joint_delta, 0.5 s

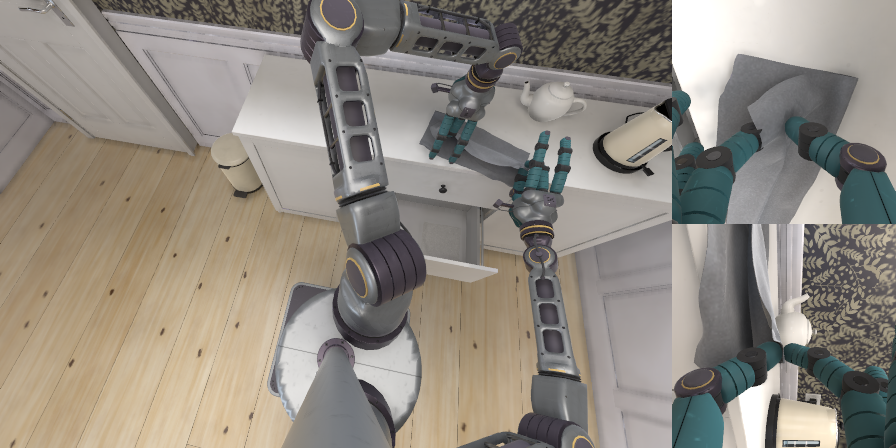R joints -2 113 67 78 123 1 127, 511 710 929, 1 100 -10, 0 10 100, 0, tips 0 -17 230, 37 142 224, 0 10 231, -37 124 232. L joints -53 -51 -87 106 -80 72 -111, 238 844 929, 0 16 -99, 8 98 16, 0, tips 0 16 233, 37 -125 232, 0 -10 236, -37 -124 232. Torso joints 57. Camera -37 63 1734, -7 36 -93, 98 19 0

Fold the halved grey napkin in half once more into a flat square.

R506497491505501502501500t500507497i500500500m500491496r500500500 L501499499503498498502500t500483493i500500500m500524489r500500500
